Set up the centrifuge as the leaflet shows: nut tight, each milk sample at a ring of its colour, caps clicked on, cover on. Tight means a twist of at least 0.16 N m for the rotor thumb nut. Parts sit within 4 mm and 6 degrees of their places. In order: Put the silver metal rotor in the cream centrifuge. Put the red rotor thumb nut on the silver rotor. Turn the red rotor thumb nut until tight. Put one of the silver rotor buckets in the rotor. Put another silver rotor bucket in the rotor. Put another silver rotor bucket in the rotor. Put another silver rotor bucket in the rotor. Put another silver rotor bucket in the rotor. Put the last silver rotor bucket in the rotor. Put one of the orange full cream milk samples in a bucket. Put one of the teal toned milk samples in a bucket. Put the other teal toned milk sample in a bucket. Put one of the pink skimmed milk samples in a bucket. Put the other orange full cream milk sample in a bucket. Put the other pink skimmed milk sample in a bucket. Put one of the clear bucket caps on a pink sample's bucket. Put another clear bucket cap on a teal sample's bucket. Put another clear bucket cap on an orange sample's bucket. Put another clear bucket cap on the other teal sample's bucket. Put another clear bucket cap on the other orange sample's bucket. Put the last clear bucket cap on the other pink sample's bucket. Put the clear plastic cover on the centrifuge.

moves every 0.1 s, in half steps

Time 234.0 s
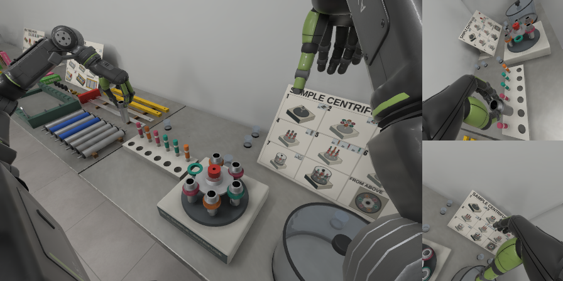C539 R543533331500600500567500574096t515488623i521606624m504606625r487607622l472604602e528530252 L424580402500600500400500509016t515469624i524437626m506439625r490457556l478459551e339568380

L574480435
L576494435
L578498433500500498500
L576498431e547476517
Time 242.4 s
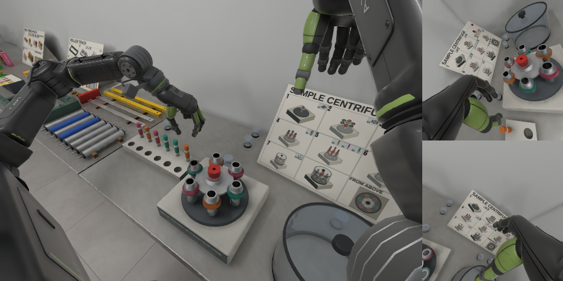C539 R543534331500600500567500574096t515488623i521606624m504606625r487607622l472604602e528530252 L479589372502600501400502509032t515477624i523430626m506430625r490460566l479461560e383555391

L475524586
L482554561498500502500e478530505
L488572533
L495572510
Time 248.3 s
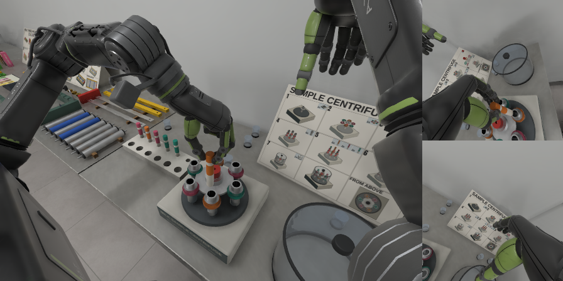C539 R543534331500600500567500574096t515488623i521606624m504606625r487607622l472604602e528530252 L499569322500600500400500509010t515468624i523443625m507442625r490457556l478459551e415531372

L496514498
L496510500
L498510500
hold
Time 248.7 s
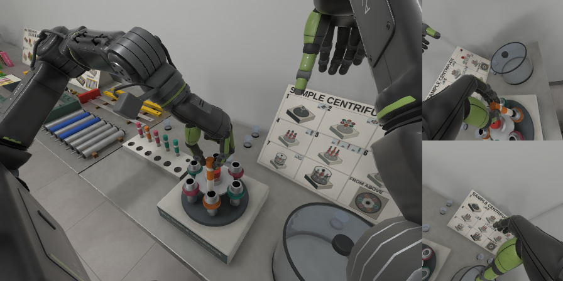C539 R543534331500600500567500574096t515488623i521606624m504606625r487607622l472604602e528530252 L499573321500600500400500509010t515468624i523443625m507442625r490457556l478459551e415533372

Lt501489497i499506498m499506497r499500500
hold
hold
L494502500
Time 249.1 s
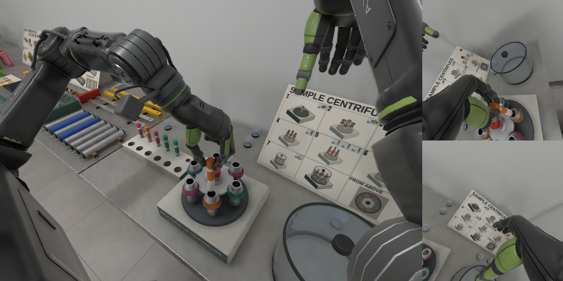C539 R543534331500600500567500574096t515488623i521606624m504606625r487607622l472604602e528530252 L499573321500600500400500509010t515468624i524444625m506443625r490457556l478459551e415533372

L494508498500500498500
L496510498e496498500
L496510500502500498500
L496508500502500498500
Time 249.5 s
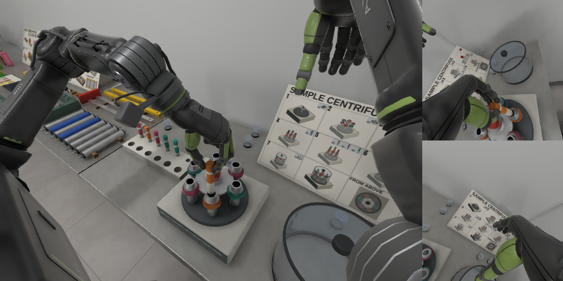C539 R543534331500600500567500574096t515488623i521606624m504606625r487607622l472604602e528531252 L498575321501600500400501509010t515468624i524444625m506443625r490457556l478459551e414533373

L496508500
L496508500500500498500
L496510498
L496510498
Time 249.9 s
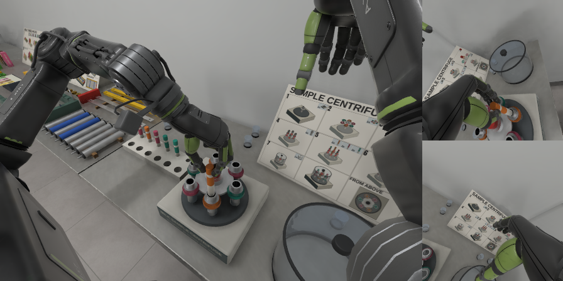C539 R543534331500600500567500574096t515488623i521606624m504606625r487607622l472604602e528530252 L498577321502600501400502509010t515468624i524444625m506443625r490457556l478459551e414533373

L496508500
L496504500
hold
hold
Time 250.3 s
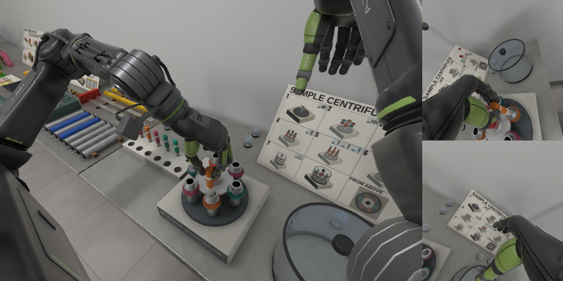C539 R543534331500600500567500574096t515488623i521606624m504606625r487607622l472604602e528530252 L498579321502600501400502509010t515468624i524444625m506443625r490457556l478459551e414534374

hold
L498504500
L498514500
L498522498
L498526498
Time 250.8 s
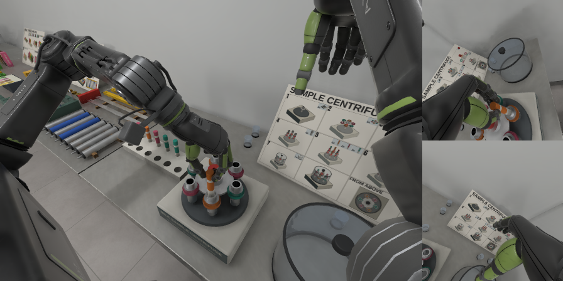C539 R543534331500600500567500574096t515488623i521606624m504606625r487607622l472604602e528530252 L498582321502600500400502509010t515468624i524444625m506443625r490457556l478459551e415535374

L498530500
L498532500
L496530500
L496526500
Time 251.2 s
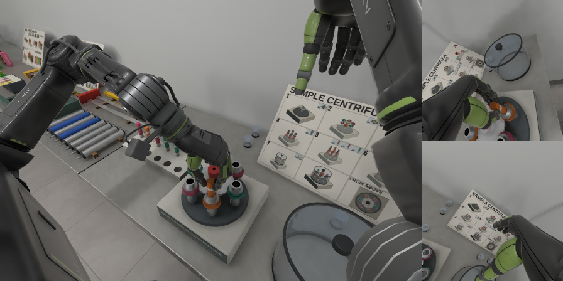C539 R543534331500600500567500574096t515488623i521606624m504606625r487607622l472604602e528531252 L498589321502600501400502509010t515468624i524444625m506443625r490457556l478459551e416538375

L498520500
L498514498e502500500
L498510498
L498506498
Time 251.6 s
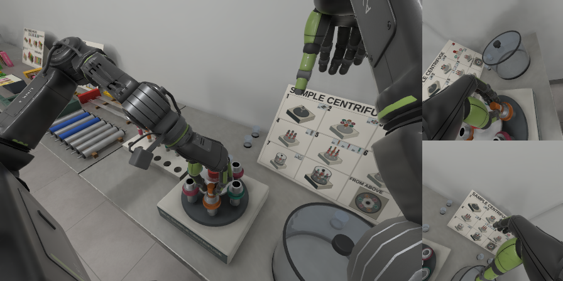C539 R543534331500600500567500574096t515488623i521606624m504606625r487607622l472604602e528530252 L498593321502600501400502509010t515468624i524444625m506443625r490457556l478459551e417538375

L496506498t500489497m500505498
L496504500
hold
L498500500
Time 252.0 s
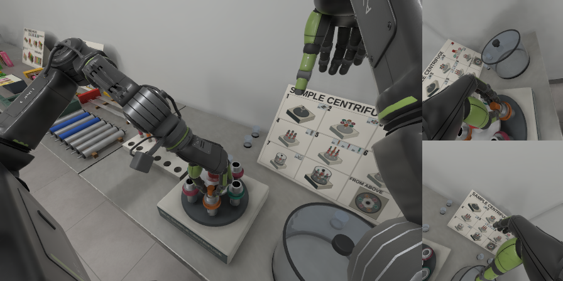C539 R543534331500600500567500574096t515488623i521606624m504606625r487607622l472604602e528530252 L498594321502600501400502509010t514468624i524444625m506443625r490457556l478459551e417539376

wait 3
L496500500
hold
L496502500
hold
hold
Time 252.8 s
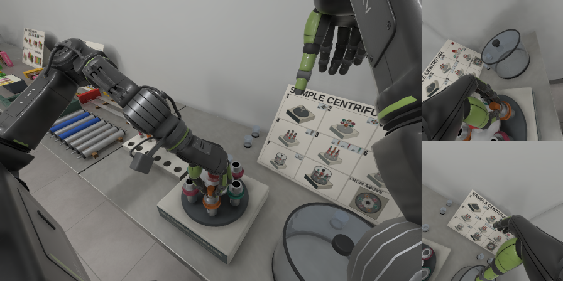C539 R543534331500600500567500574096t515488623i521606624m504606625r487607622l472604602e528530252 L498594321503600501400503509010t514468624i524444625m506443625r490457556l478459551e417539376

Lt501491498i499505499m500505498
L496500500t500497499i500502499m500502499
Lt500501500i500499500m500499500
Lt500503500i500496500m500497500
Lt500505500i500494500m500494500
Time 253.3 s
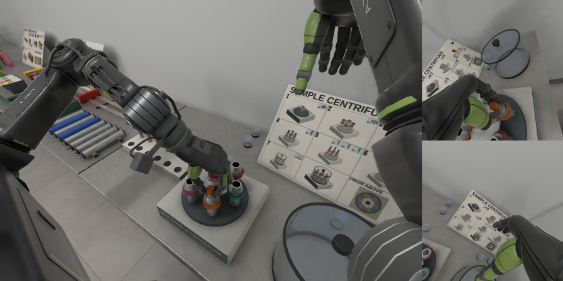C539 R543534331500600500567500574096t515488623i521606624m504606625r487607622l472604602e528530252 L498595321502600501400502509014t514470624i524441625m506440625r490457556l478459551e417539376

L498498500t501510500i500487500m500487500r500502504l500500503
Lt501506500i500489500m500490500r500501504l500501503
Lt501503500i500493500r500502507l501502506
Lm500499500l500501503
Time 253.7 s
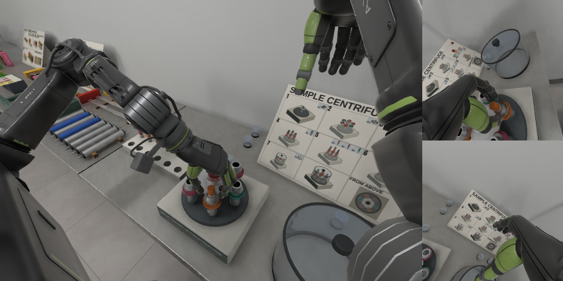C539 R543534331500600500567500574096t515488623i521606624m504606625r487607622l472604602e528530252 L498595321502600501400502509032t515477624i524430625m506430625r490459562l478460556e417539376

Lt500499500r500500504l500500503
Lr500500502l500500502
Lr500500502
L496494500
L496484498r500500502l501500501
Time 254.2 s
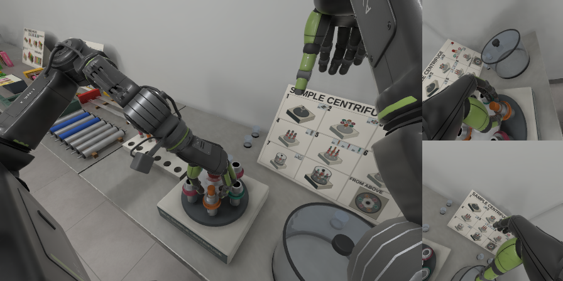C539 R543534331500600500567500574096t515488623i521606624m504606625r487607622l472604602e528530252 L498594321502600501400502509031t515476624i524430625m506430625r490459565l478460558e417539376

L496472498
L494458504
L489452517l500501501
L477464544
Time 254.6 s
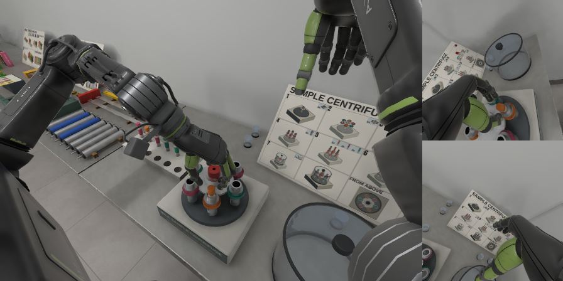C539 R543534331500600500567500574096t515488623i521606624m504606625r487607622l472604602e528530252 L497587322503600501400502509031t515476624i524430625m506430625r490459566l479461559e414537376

L464484570e440512534
L456498589
L452500593500500502500
L452502593
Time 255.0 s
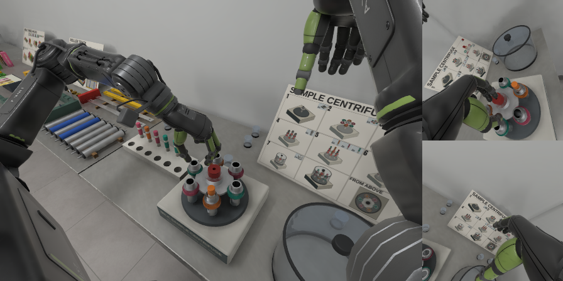C539 R543534331500600500567500574096t515488623i521606624m504606625r487607622l472604602e528530252 L490585337503600501400503509031t515476624i524430625m506430625r490459566l479461560e400542384

L454500591e428532527
L454500593500500502500
L454498595
L456498597
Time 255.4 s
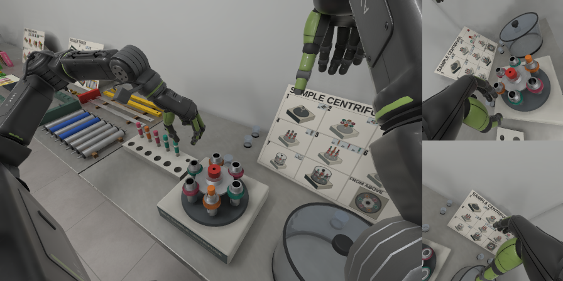C539 R543534331500600500567500574096t515488623i521606624m504606625r487607622l472604602e528531252 L481586357501600500400501509031t515476624i524430625m506430625r490459566l479461560e384549389

L456498595500500502500e444526508
L456498597
L454502595
L457526583
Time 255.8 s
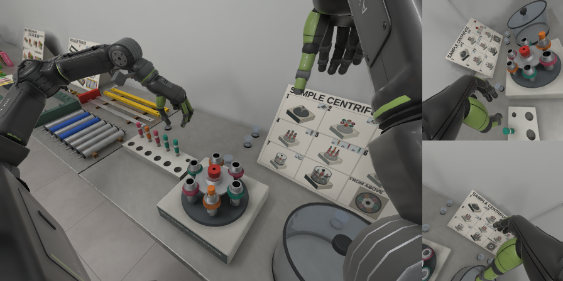C539 R543534331500600500567500574096t515488623i521606624m504606625r487607622l472604602e528531252 L470586381501600500400501509031t515476624i524430625m506430625r490459566l479461560e373555390

L464552568500500502500e464532502
L479570541
L491574517
L498568500
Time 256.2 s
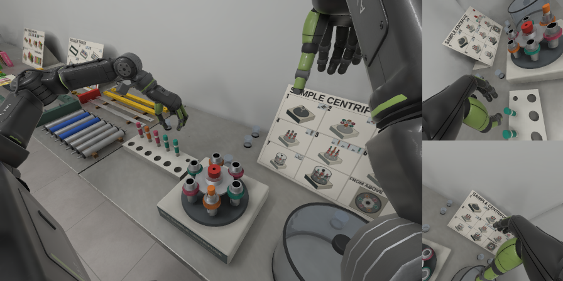C539 R543533331500600500567500574096t515488623i521606624m504606625r487607622l472604602e528531252 L465600391500600500400500509031t515476624i524430625m506430625r490459566l479461560e367563391

L500554498
L500540498
L498530500
L498526498
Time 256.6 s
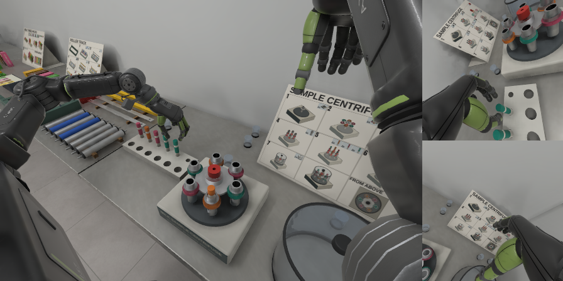C539 R543533331500600500567500574096t515488623i521606624m504606625r487607622l472604602e528531252 L465609391500600500400500509031t515476624i524430625m506430625r490459566l479461560e366567391

L500524496e500502500
L500520496
L500514498
L500508498
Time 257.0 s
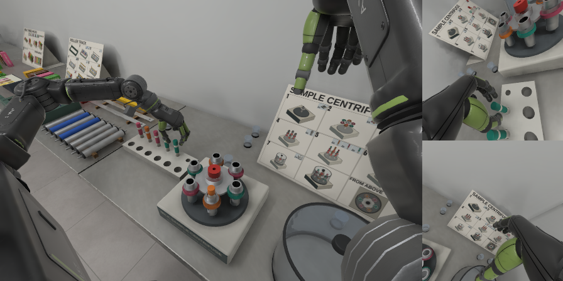C539 R543534331500600500567500574096t515488623i521606624m504606625r487607622l472604602e528531252 L465614391500600500400500509031t515476624i524430625m506430625r490459566l479461560e366568392

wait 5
L500498498
hold
hold
Lt500496500i500505500m500504500
hold
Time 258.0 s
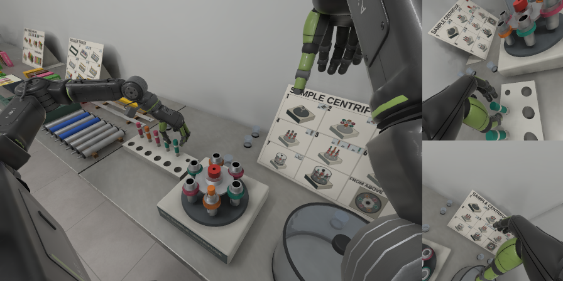C539 R543534331500600500567500574096t515488623i521606624m504606625r487607622l472604602e528531252 L465615391500600500400500509030t515476624i524431625m506431625r490459566l479461560e366568392

Lt500496500i500505500m500505500
Lt500496500i500505500m500505500
Li500505500m500505500
Lt500496500i500505500m500505500
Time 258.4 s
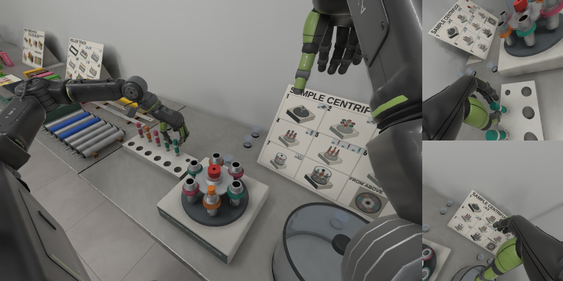C539 R543534331500600500567500574096t515488623i521606624m504606625r487607622l472604602e528531252 L465615391500600500400500509018t515470624i524438625m506437625r490459566l479461560e366568392

Lt500497500i500505500m500505500
Lt500496500i500505500m500505500
Lt500501500i500506500m500502500
Li500506500m500499500
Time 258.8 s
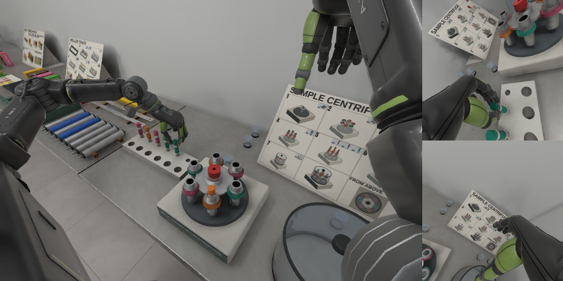C539 R543533331500600500567500574096t515488623i521606624m504606625r487607622l472604602e528531252 L465615391500600500400500509012t515469625i524443626m506441626r490459566l479461560e366568392

L500498498t500494499i499502499m500503499r500500499l500500499
Lt501486496i498503498m500505498r500500497l501500498
Lt501488497i499501498l501500497
Lt501489497i499504498r500500497
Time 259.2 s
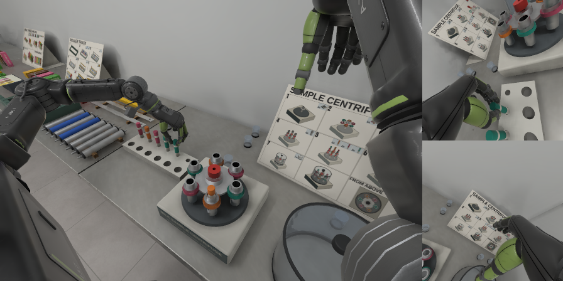C539 R543534331500600500567500574096t515488623i521606624m504606625r487607622l472604602e528531252 L465615391500600500400500509010t515467624i524443626m507441625r490460564l479461558e366568392

Li499505498m499506497r500500497l501499497
Lr500500497
Lr500500497l500500498
L500496498m500505498r500500497l500500498
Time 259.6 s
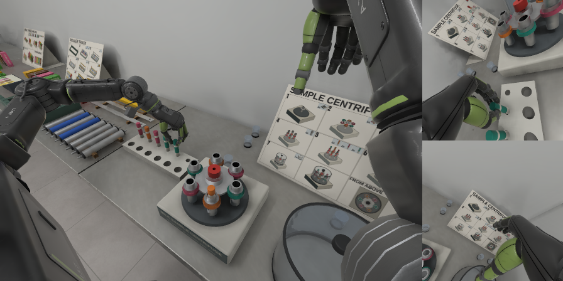C539 R543533331500600500567500574096t515488623i521606624m504606625r487607622l472604602e528531252 L465615391500600500400500509010t515467624i524444625m506442625r490460561l479460555e366568392

L500488498
L500478498r500499497l500499498
L500468498
L500464498
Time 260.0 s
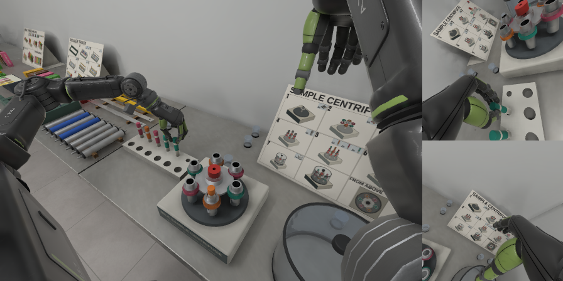C539 R543534331500600500567500574096t515488623i521606624m504606625r487607622l472604602e528531252 L465612391500600500400500509010t515467624i524444625m506442625r490459558l479460553e366567392

L500462498r500499498l500499499
L500460498
L500448498
L498438498r500498499l500499499
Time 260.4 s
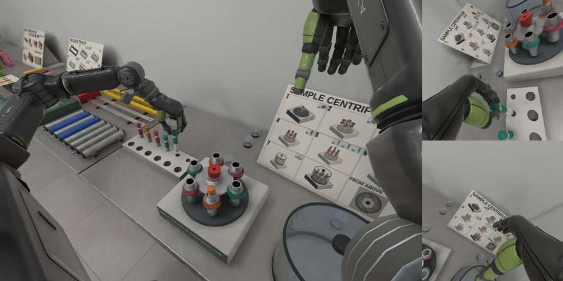C539 R543534331500600500567500574096t515488623i521606624m504606625r487607622l472604602e528531252 L465602391500600500400500509010t515467624i524444625m506442625r490458556l478459551e367564391

L500426498e510468497
L502414496
L502402494
L503400488
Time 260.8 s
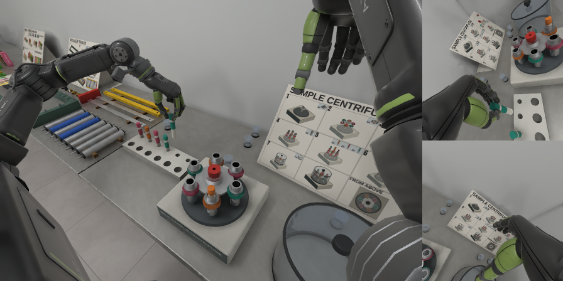C539 R543534331500600500567500574096t515488623i521606624m504606625r487607622l472604602e528530252 L466585391500600500400500509010t515467624i524444625m506442625r490457556l478458551e370557390

L518404473e533452490
L533418454
L548444433
L557470420
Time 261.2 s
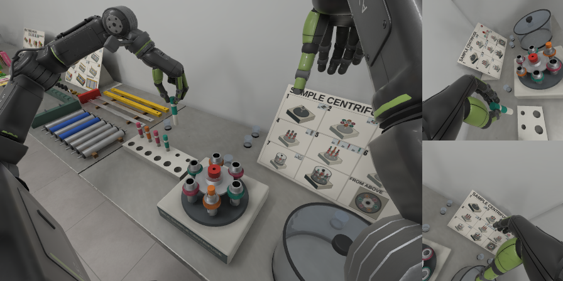C539 R543533331500600500567500574096t515488623i521606624m504606625r487607622l472604602e528530252 L472568382500600500400500509010t515467624i524444625m506442625r490457556l478458551e379547388

L563488414500500498500e557468486
L563494414
L561496414
L559498416
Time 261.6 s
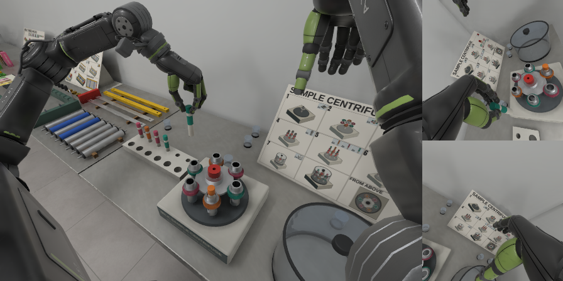C539 R543534331500600500567500574096t515488623i521606624m504606625r487607622l472604602e528530252 L486567364500600500400500509010t515467624i524444625m506442625r490457556l478458551e392541385

L561500414e566472472
L561500412
L561500414
L559500418500500498500
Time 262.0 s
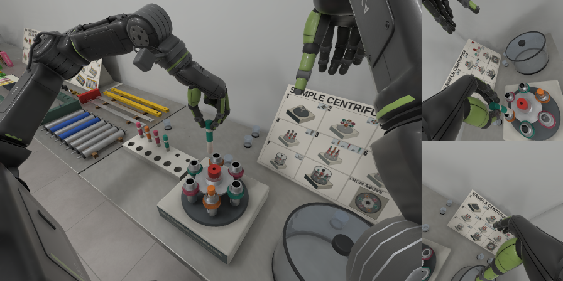C539 R543534331500600500567500574096t515488623i521606624m504606625r487607622l472604602e528530252 L499567345500600500400500509010t515467624i524444625m506442625r490457556l478458551e407535378

L555500426e563482458
L550502435
L541504445500500498500t500489496m500506497
L529508456t500490497
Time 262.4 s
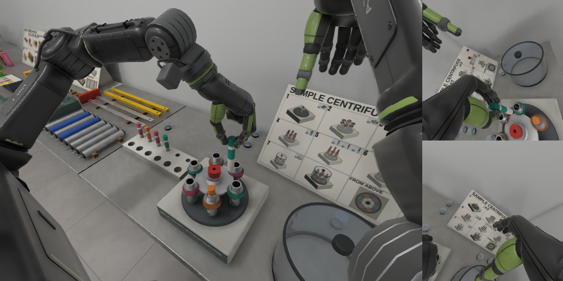C539 R543534331500600500567500574096t515488623i521606624m504606625r487607622l472604602e528530252 L510568332500600500400500509010t515467624i524444625m506442625r490457556l478458551e420533369

L514516475
L503524490
L498524500
L496518500
